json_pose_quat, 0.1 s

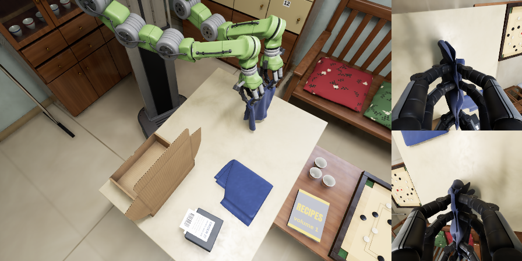R 587 219 214, 27 11 -96, -93 -23 -29, 4, tips 18 -12 146, 18 8 146, -18 10 145, -18 -10 146. L 555 345 213, 29 2 -96, 93 23 29, 1, tips 19 4 146, 18 -14 146, -18 -10 145, -18 9 146. Base. Camera 1013 -285 995, -46 24 -86, 49 87 -2
{"right": {"position": [0.587, 0.219, 0.214], "rotation": [0.130, -0.780, 0.608, -0.072], "gripper": 0.004, "thumb": [0.018, -0.012, 0.146], "index": [0.018, 0.008, 0.146], "middle": [-0.018, 0.010, 0.145], "ring": [-0.018, -0.010, 0.146]}, "left": {"position": [0.555, 0.345, 0.213], "rotation": [0.111, 0.614, 0.775, 0.098], "gripper": 0.001, "thumb": [0.019, 0.004, 0.146], "index": [0.018, -0.014, 0.146], "middle": [-0.018, -0.010, 0.145], "ring": [-0.018, 0.009, 0.146]}, "base": [0.000, 0.000, 0.000]}

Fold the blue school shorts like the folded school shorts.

{"right": {"position": [0.599, 0.221, 0.214], "rotation": [0.138, -0.779, 0.607, -0.076], "gripper": 0.000, "thumb": [0.018, 0.018, 0.128], "index": [0.018, -0.033, 0.115], "middle": [-0.018, -0.029, 0.118], "ring": [-0.018, 0.031, 0.117]}, "left": {"position": [0.568, 0.345, 0.214], "rotation": [0.116, 0.613, 0.775, 0.105], "gripper": 0.000, "thumb": [0.018, -0.026, 0.125], "index": [0.018, 0.028, 0.119], "middle": [-0.018, 0.030, 0.118], "ring": [-0.018, -0.031, 0.117]}}
